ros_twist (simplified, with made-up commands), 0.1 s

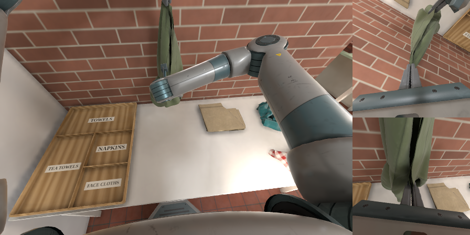R 685 -54 1132, 77 -21 -60, -27 -96 0, 4. L 737 -44 1486, 70 0 -71, -40 82 -40, 3. Base. Head -7 51. Camera 134 -9 1571, 63 -7 -78, -11 -99 0

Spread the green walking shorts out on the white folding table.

right_twist: {linear: {x: 0.000, y: 0.000, z: 0.000}, angular: {x: 0.00, y: 0.00, z: 0.00}}
right_gripper: {position: 0.005}
left_twist: {linear: {x: 0.000, y: 0.000, z: 0.000}, angular: {x: 0.00, y: 0.00, z: 0.00}}
left_gripper: {position: 0.003}
cmd_vel: {linear: {x: 0.000, y: 0.000}, angular: {z: 0.00}}
head: {pan: 0.00, tilt: 0.00}
